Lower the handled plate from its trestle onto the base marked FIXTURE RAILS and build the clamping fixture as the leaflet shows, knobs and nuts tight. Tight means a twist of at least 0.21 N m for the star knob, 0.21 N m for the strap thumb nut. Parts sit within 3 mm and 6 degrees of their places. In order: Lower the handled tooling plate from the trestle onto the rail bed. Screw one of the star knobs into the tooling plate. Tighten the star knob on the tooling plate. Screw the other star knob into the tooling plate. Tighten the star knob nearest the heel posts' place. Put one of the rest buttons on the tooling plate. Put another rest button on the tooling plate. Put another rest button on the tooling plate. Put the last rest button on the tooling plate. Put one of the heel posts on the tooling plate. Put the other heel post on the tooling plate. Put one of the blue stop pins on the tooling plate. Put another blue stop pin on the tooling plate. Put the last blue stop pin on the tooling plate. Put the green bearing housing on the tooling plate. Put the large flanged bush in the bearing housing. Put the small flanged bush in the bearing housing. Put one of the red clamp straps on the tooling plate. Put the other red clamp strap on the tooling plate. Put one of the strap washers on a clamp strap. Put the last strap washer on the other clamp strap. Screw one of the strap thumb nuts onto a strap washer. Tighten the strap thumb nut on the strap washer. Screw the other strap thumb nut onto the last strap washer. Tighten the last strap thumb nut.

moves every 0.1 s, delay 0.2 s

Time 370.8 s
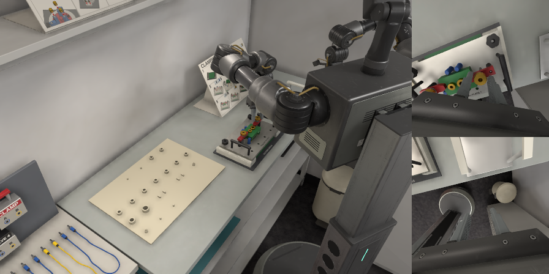C539 R642715587500600500557500582043e696621598 L561736572500600500589500546033e520642536

L500500499500439500500e500500500
L500500500500439500500e500501501
L500499501500440500500e502495501
L500501500499440500500
L500499500500440500500e500499500
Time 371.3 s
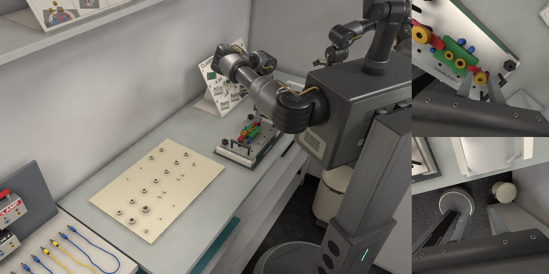C539 R642715587500600500557500582043e696621598 L562736572500600500505500600033e520642536

Re499501500 L500501499500439500500e499500500
L500499500500440500500e501495501
L501500500500440499500e499500500
L500500500500440500500
L499500499500443500500e497506499
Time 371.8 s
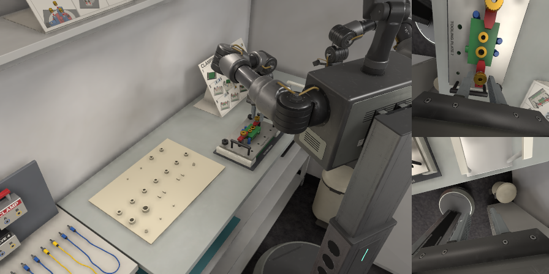C539 R642714587500600500557500582043e696621598 L562736572500600500417500556033e520642536

L500500500500463500500
L500500500500484500500
hold
hold
hold
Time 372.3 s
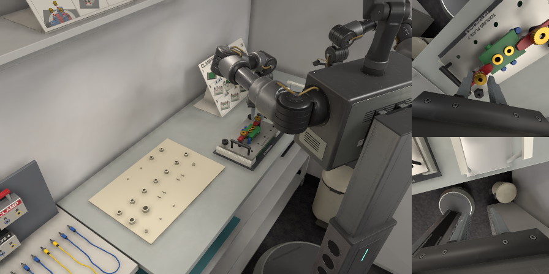C539 R642714587500600500557500582043e696621598 L562736572500600500400500494033e520643535

L500500500500523500486
L500500500500546500500e502487503
L500499500500559500500
L500499500500560500500
L500499500500561500500e505484502
L500499500500561500492
